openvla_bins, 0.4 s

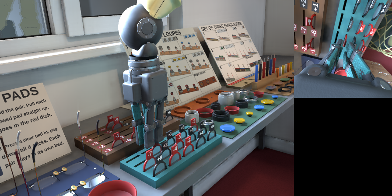R 6 83 570, 8 95 31, 70 17 -69, 13. Camera 294, -8 -95 -30

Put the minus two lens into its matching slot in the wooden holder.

129 133 129 128 128 128 30
